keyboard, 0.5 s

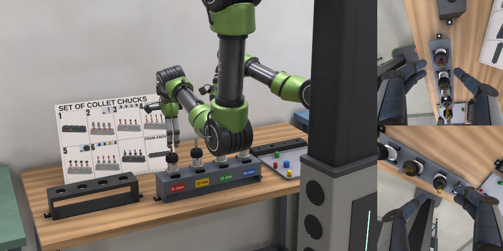R 87 644 1731, 0 100 0, 55 0 83, 53, tips 0 -35 146, 12 35 147, -12 34 147. L -80 658 1658, 0 100 0, -18 0 98, 52, tips 0 35 145, 12 -34 147, -12 -34 147. Base. Camera 1690, -1 35 94, 100 3 0

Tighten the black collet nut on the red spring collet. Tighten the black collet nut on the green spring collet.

R> f61 s1 q18 x6 thumb 0 2 1 index 0 -3 0 middle 0 -2 0 L> f51 w2 q3 x5 thumb 0 -2 0 index 0 1 0 middle 0 1 1
